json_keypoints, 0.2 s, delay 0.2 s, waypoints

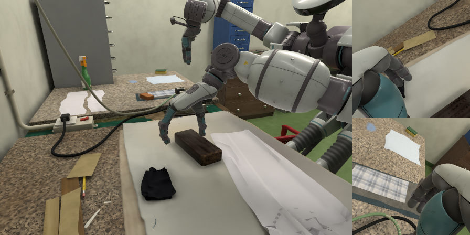R 646 -306 233, -1 1 -100, -23 -97 -1, 52, tips 22 21 153, 30 94 154, 6 94 154. L 843 216 85, 5 -1 -100, -100 -7 -5, 104, tips 21 5 153, 30 -120 155, 5 -120 154. Camera 1053 833 402, -27 -89 -37, -96 29 -2
{"right": {"points": [647.2, -307.2, 352.8, 654.6, -270.8, 233.0, 638.0, -341.3, 232.5], "thumb": [21.6, 21.4, 153.4], "index": [29.8, 94.1, 154.5], "middle": [5.7, 94.4, 154.3]}, "left": {"points": [837.7, 216.6, 204.7, 781.5, 211.6, 82.0, 905.2, 219.9, 87.8], "thumb": [20.9, 4.7, 153.4], "index": [29.9, -119.9, 154.8], "middle": [5.5, -119.7, 154.4]}}

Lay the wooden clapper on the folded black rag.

{"right": {"points": [647.5, -306.7, 352.5, 655.0, -270.9, 232.6, 638.3, -341.7, 232.5], "thumb": [21.7, 21.1, 153.4], "index": [29.4, 94.7, 155.1], "middle": [5.7, 95.1, 154.3]}, "left": {"points": [792.3, 192.4, 205.7, 732.6, 180.9, 85.1, 854.4, 202.8, 86.2], "thumb": [20.9, 4.6, 153.4], "index": [29.8, -119.1, 154.8], "middle": [5.5, -119.1, 154.4]}}
